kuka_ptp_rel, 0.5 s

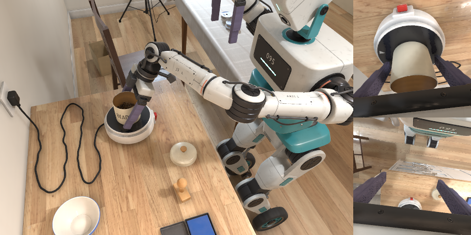R joints 139 23 -80 88 -41 115 -99, 293 -84 1237, 0 0 -100, 0 100 0, 128. L joints 102 -4 -93 56 75 -79 62, 648 -50 989, 50 0 -86, 0 100 0, 111. Torso joints 305. Camera 664 619 1689, -20 -63 -75, -96 30 0

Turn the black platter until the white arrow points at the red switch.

R: PTP_REL {A1 -0.04, A2 0.00, A3 -0.02, A4 -0.04, A5 -0.04, A6 0.01, A7 -0.05}
L: PTP_REL {A1 -0.60, A2 0.05, A3 -0.19, A4 0.24, A5 -0.47, A6 0.37, A7 0.33}
